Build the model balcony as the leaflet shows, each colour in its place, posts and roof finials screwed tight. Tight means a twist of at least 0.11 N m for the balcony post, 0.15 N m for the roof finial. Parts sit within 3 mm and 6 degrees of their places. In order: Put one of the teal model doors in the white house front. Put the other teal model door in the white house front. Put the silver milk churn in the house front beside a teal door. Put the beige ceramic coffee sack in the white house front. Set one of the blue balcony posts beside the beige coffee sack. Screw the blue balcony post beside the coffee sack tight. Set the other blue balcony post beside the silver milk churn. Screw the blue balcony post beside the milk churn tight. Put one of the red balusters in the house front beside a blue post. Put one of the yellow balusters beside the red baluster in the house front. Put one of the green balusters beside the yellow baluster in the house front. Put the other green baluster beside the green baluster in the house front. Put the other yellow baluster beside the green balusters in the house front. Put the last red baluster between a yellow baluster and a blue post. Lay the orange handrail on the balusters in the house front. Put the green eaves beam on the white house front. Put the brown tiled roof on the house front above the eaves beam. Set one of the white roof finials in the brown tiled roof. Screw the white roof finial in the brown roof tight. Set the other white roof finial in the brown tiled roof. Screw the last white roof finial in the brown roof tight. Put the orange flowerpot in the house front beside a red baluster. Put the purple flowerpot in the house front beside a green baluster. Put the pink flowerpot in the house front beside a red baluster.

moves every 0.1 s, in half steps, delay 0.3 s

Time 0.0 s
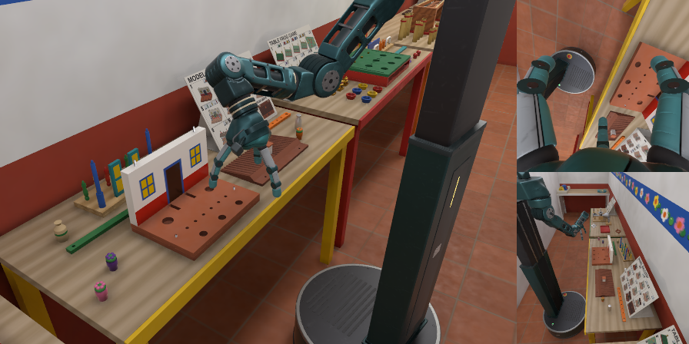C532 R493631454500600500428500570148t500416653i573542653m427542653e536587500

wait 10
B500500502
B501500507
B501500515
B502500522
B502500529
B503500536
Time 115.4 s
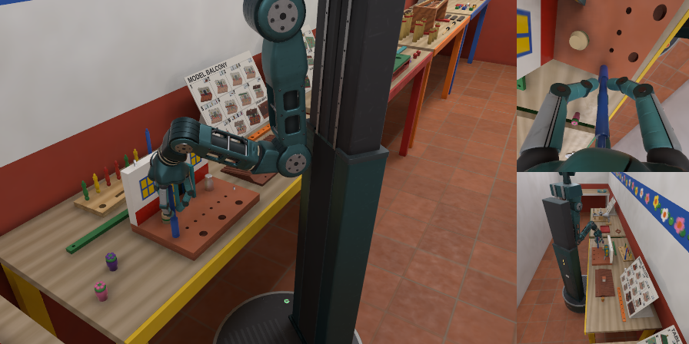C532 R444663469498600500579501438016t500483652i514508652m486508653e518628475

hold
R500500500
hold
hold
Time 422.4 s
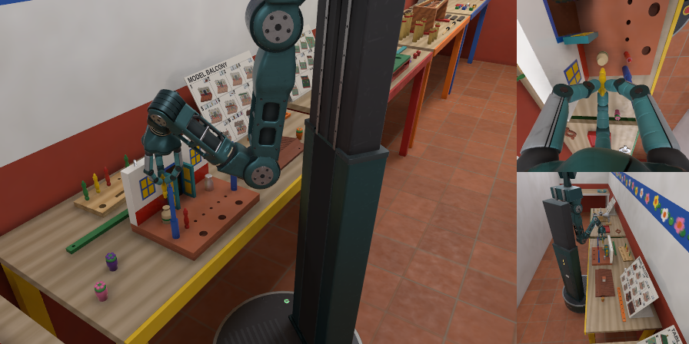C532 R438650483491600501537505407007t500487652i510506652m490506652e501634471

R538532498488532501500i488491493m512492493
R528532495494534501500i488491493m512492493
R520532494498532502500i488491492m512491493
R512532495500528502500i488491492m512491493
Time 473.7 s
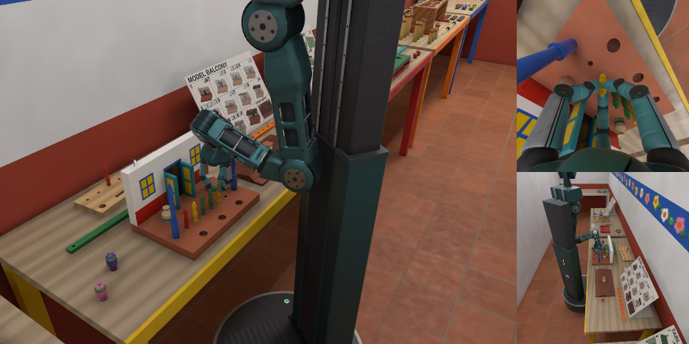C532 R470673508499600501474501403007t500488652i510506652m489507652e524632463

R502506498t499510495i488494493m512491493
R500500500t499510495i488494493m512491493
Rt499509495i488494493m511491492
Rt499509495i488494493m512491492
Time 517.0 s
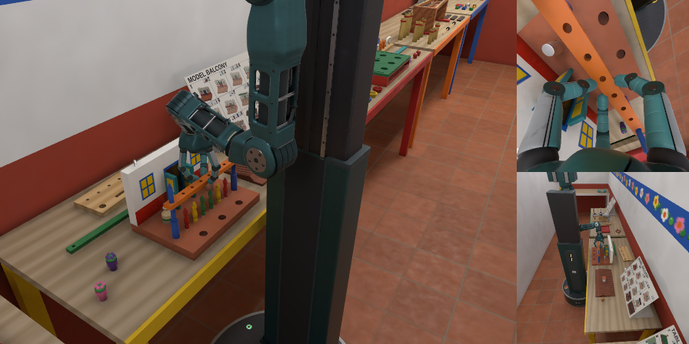C532 R460658498507600496492497400026t500481649i525514652m485508649e505607440

R500510500
R500510500
R500510498
R500510498
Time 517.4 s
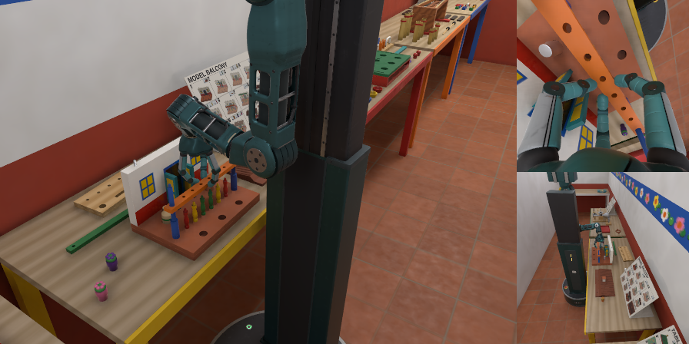C532 R460661498507600496492497400026t500481649i525514652m485508649e505607440

R500512500
R500512500
R498510498
R498508498
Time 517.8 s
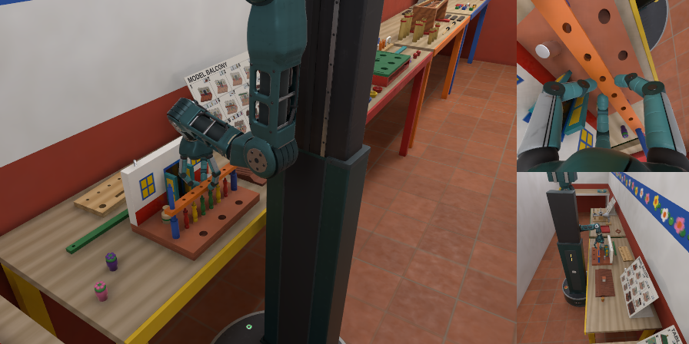C532 R460663498507600496492497400026t500481649i525514652m485508649e505607440

hold
R500496500
hold
hold
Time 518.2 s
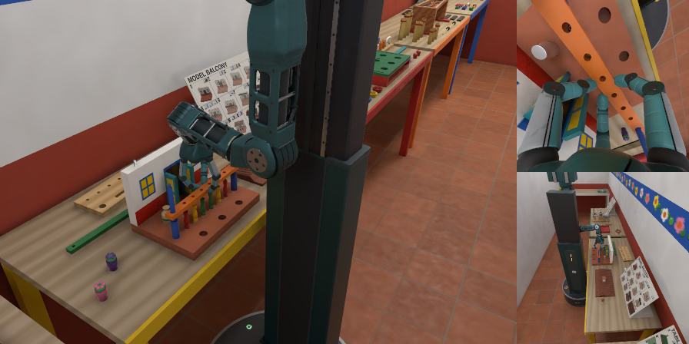C532 R460666498507600496492497400026t500481649i525514652m485508649e505607440

hold
hold
hold
hold
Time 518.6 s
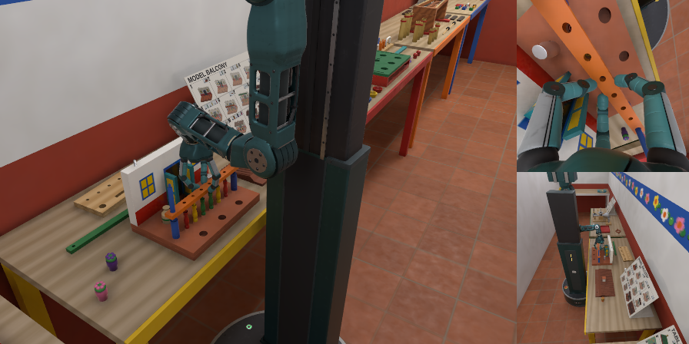C532 R460665498507600496492497400026t500481649i525514652m485508649e505607440

R500500500
R500502502
R500504502
R500504500
R500504500
R500504500
R500506500
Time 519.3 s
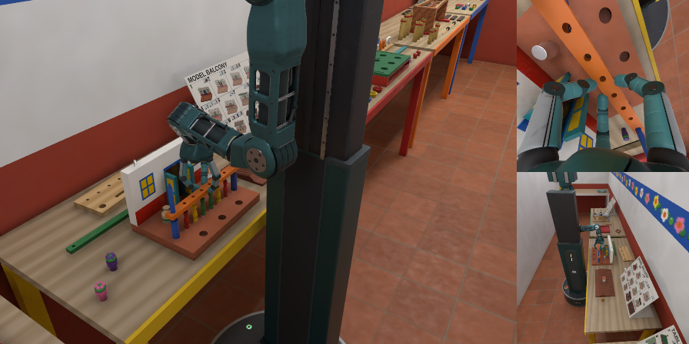C532 R460666498507600496492497400026t500481649i525514652m485508649e504607440

R500506500
R500504500
R500504500
R500504500
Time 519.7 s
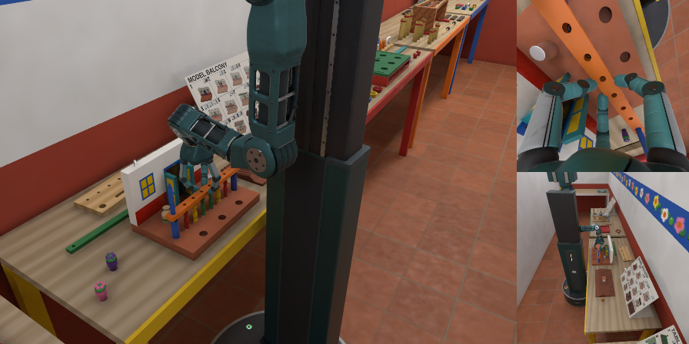C532 R460667498507600496492497400026t500481649i525514652m485508649e504607440

R500504500
R500504500
R500504500
R500506500
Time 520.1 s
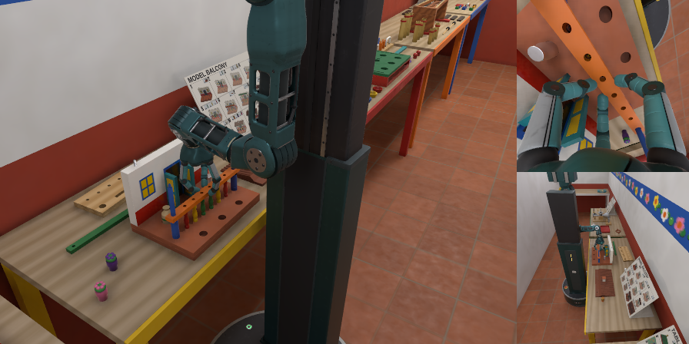C532 R460668498507600496492497400026t500481649i525514652m485508649e504607440

R502506500
R502504500
R500504500
R500506500
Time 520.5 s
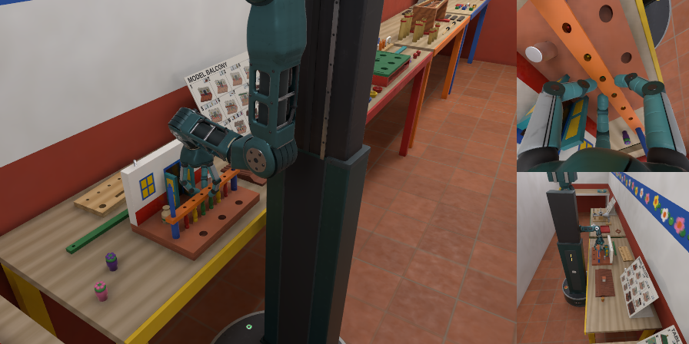C532 R460669498507600496492497400026t500481649i525514652m485508649e504607440

R500500500
Rm505497497
R500500500
hold
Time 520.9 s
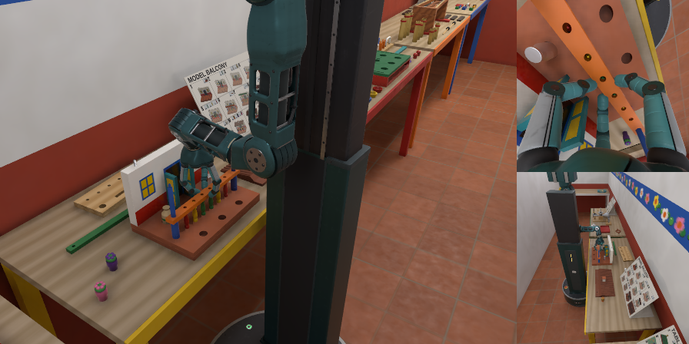C532 R460670498507600496492497400026t500481649i525514652m485508649e504607440

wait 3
Rt500498500i489494495m500500499
R500500498t500489502i499499498m491505502
Rt500484503i506503500m484509504
Rt500485503i507504500m484509504
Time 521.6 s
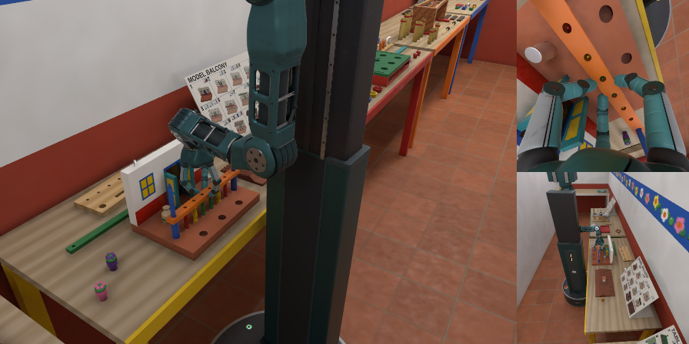C532 R460670498507600496492497400026t500481649i525514652m485509649e504607440

Ri507504501m488507502
Rt500497501i503502501m496503501
hold
Rm501500500
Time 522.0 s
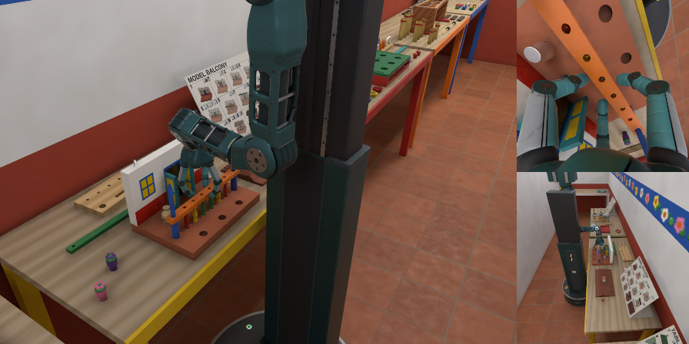C532 R460670498507600496492497400052t500465652i530517652m471517652e505607440

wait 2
R500492500
R500484502
R502474502
R500464500
R494454501500502500500
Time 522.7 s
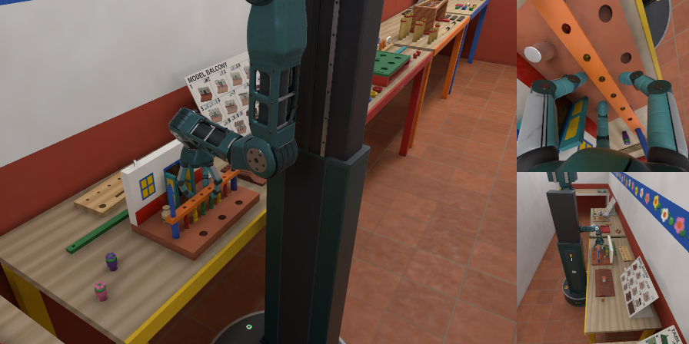C532 R460670498507600496492497400056t500463653i532518653m468518653e505607440

R484444502
R472438503
R462436504
R454440503500500500500
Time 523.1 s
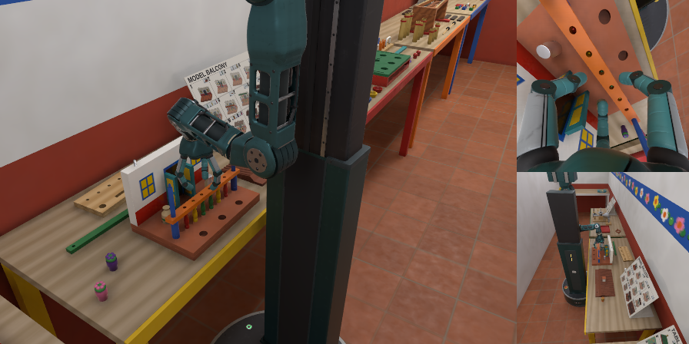C532 R460661498507600497491497400056t500463653i532518653m468518653e504607440

R450446499500500502500t500503500i497498500m503498500
R445450497t500506498i493496498m507496498
R439454496498502502500t500503500i498499500m502499500
R435460494
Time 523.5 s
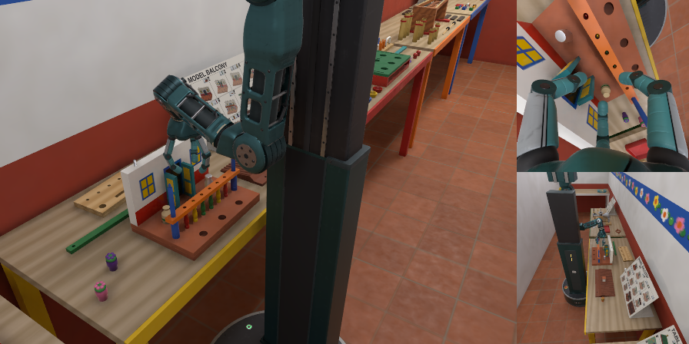C532 R452648499506600497491498400056t500463653i532518653m468518653e498606445

R435466494500502502500
R433468493
R431472493500502502500
R427478495
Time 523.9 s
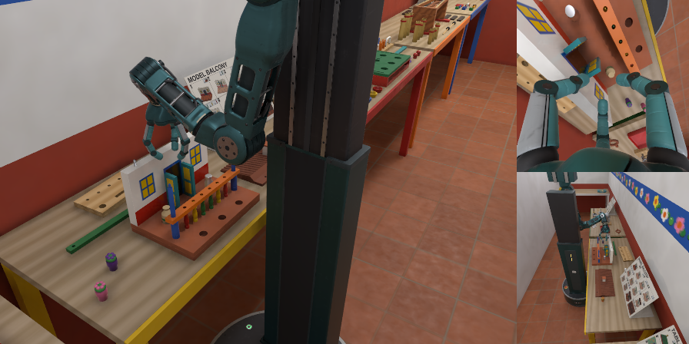C532 R439638498505600497490497401048t500467653i528516653m472516652e487604451

R425486497500502500500
R425496495
R425506493502500500500
R429516493
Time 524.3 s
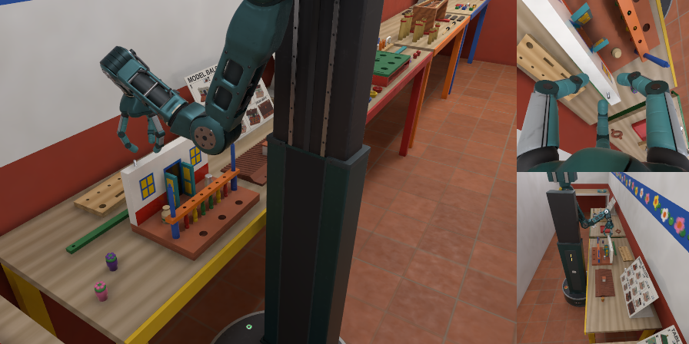C532 R424632497504600497489498401050t500467653i529517653m471517653e474600455

R435528490502500502500
R441540488502498502500
R446546487
R454548486500498504500
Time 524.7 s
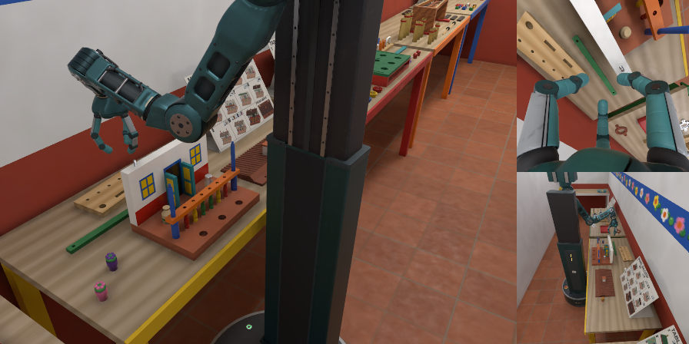C532 R407633496505600498489499401050t500467653i529517653m471517653e462594457

R462548486501496506500
R471542489501496506500
R477534490501498506500
R483524494
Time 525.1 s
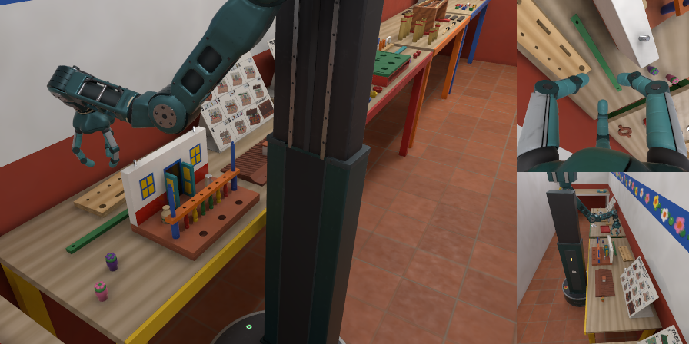C532 R395643493504600499490499401050t500467653i529517653m471517653e454589456

R488516497502498504500
R494508499
R500504498
hold
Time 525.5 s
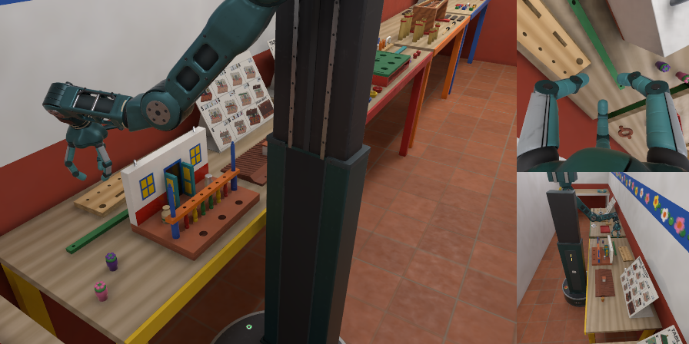C532 R390650491501600499492499400050t500467653i529517653m471517653e451587456

hold
hold
R500508500e500508500
R500520500e500522500
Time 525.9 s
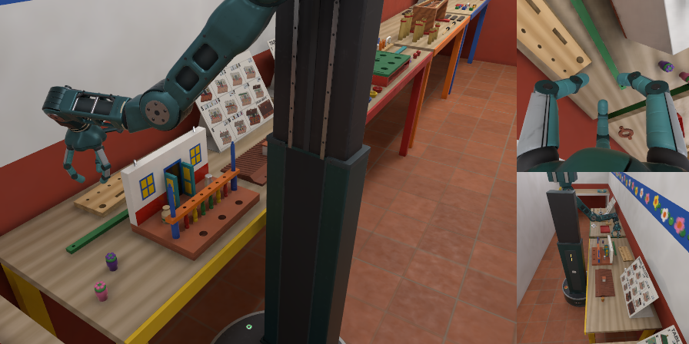C532 R389652491500600500493500400050t500467653i529517653m471517653e451587455

R500534500e500536500
R500546500e500542500
R500554500e498542502
R500550500e498540502
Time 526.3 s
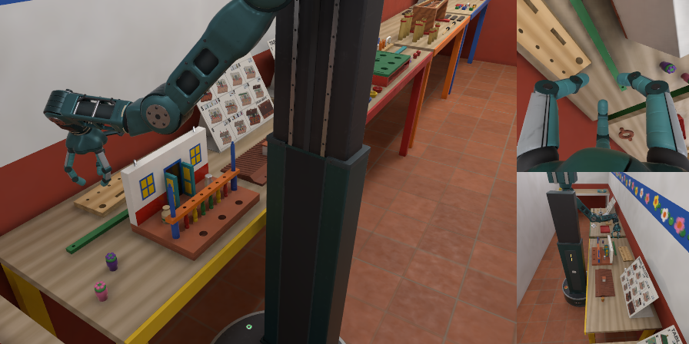C532 R389655491500600500493500400050t500467653i529517653m471517653e451589455

R500542500e500540500
R500538500e500540500
R500540500e500540500
R500538500e500540500
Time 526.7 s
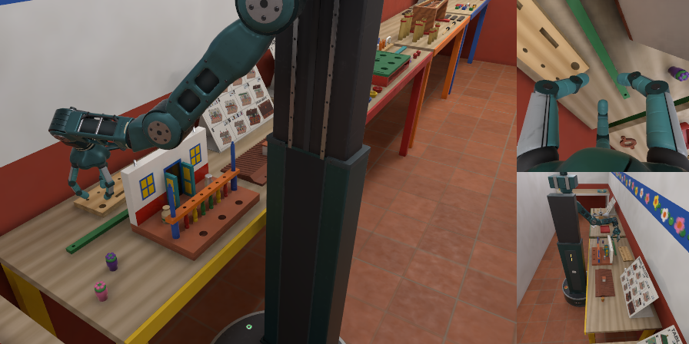C532 R389666491500600500492500400050t500467653i529517653m471517653e451598455

R500538500e500540500
R502538500e500540500
R502536500e502540500
R500526500e502540500
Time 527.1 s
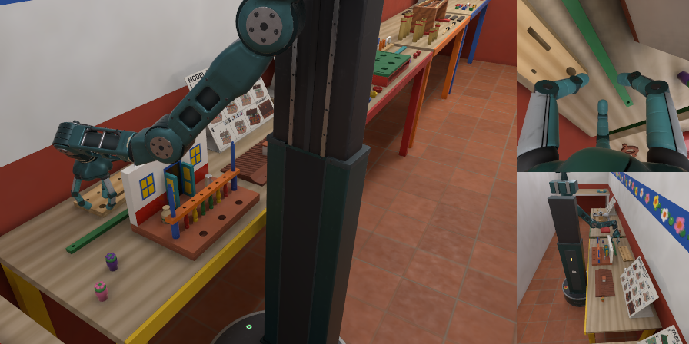C532 R389673491500600500493500400050t500467653i529517653m471517653e451607455

hold
hold
hold
hold
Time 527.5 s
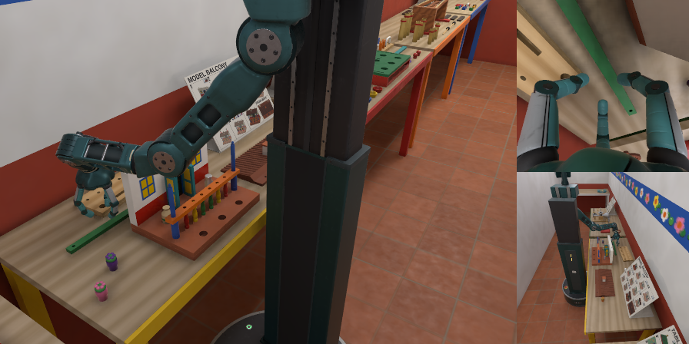C532 R389681491500600500493500400050t500467653i529517653m471517653e451615455

hold
R502502500
R504506502
R506508501
R506510503
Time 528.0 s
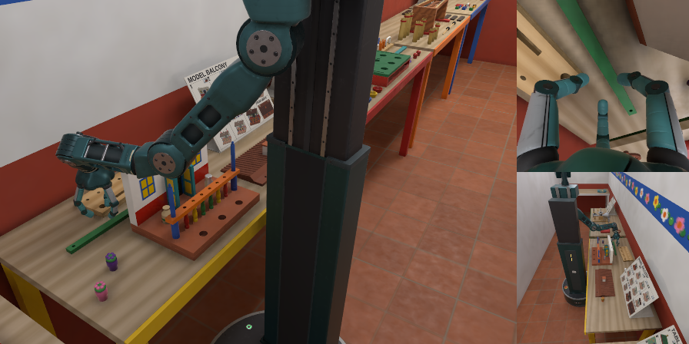C532 R389681491500600500493500400050t500467653i529517653m471517653e451616455

R506510503
R506510501
R506508501
R506508501
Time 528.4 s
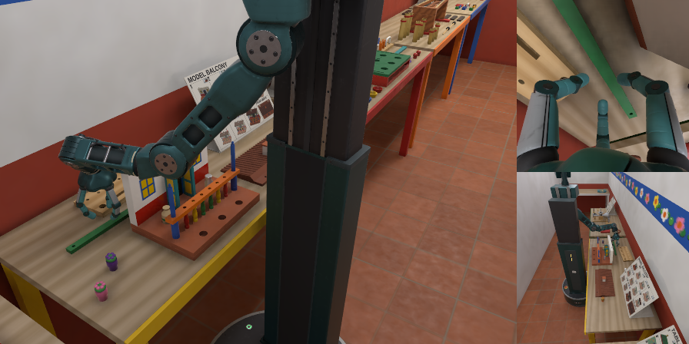C532 R390683491500600500493500400050t500467653i529517653m471517653e452617455

R506510501
R504512502
R504512502
R502510502
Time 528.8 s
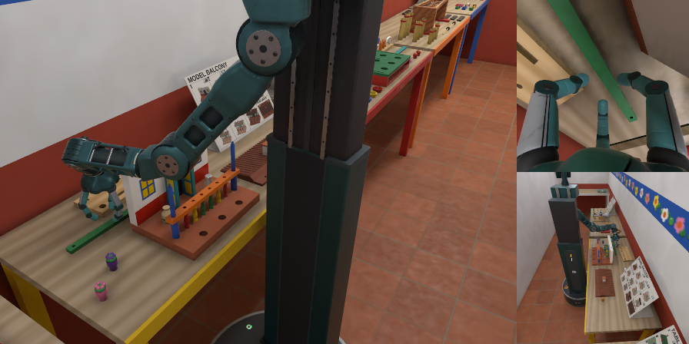C532 R392685492500600500492500400050t500467653i529517653m471517653e453617455

R502510500
R500508500
R500508500
R500508500
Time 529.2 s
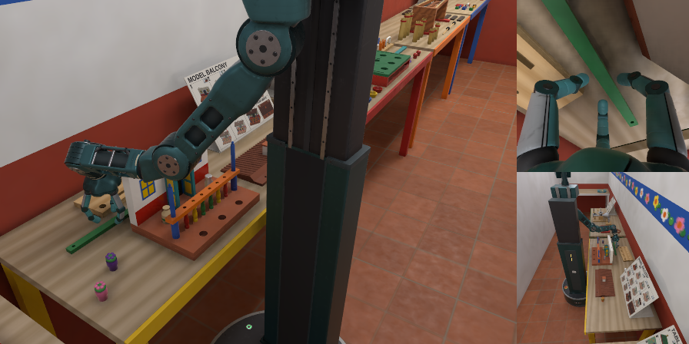C532 R392687492500600500493500400050t500467653i529517653m471517653e453618456

R500508500
R500506500
R500506500
R500506500
